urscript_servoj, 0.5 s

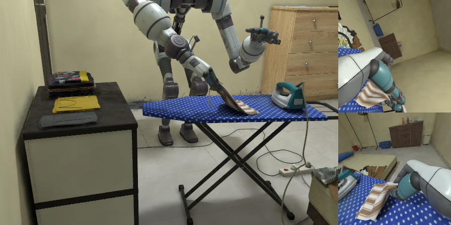R joints -40 143 42 85 33 1 128, 917 -132 704, 1 64 -76, 100 -3 -1, 0, tips 23 43 153, 25 70 154, 9 56 78. L joints 43 22 -2 126 36 -37 96, 755 170 904, 52 -84 14, -85 -50 16, 119, tips 21 13 152, 30 -130 154, 6 -130 154. Torso joints 259. Camera 2141 -718 1082, -89 27 -36, 28 96 2
servoj([-0.7067, 2.5000, 0.7399, 1.4811, 0.5815, 0.0162, 2.2264]) # right
rq_move(255) # right
set_thumb([0.023, 0.043, 0.153]) # right
set_index([0.025, 0.070, 0.154]) # right
set_middle([0.009, 0.056, 0.078]) # right
servoj([0.7451, 0.3809, -0.0266, 2.1934, 0.6201, -0.6435, 1.6840]) # left
rq_move(0) # left
set_thumb([0.021, 0.013, 0.152]) # left
set_index([0.030, -0.130, 0.154]) # left
set_middle([0.006, -0.130, 0.154]) # left
set_torso([0.259])

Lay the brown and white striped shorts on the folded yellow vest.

servoj([-0.5713, 2.4403, 0.7529, 1.6572, 0.5242, -0.2231, 2.1759]) # right
set_thumb([0.023, 0.061, 0.147]) # right
set_index([0.027, 0.053, 0.148]) # right
servoj([0.7485, 0.3815, -0.0249, 2.1952, 0.6209, -0.6473, 1.6860]) # left
set_torso([0.257])
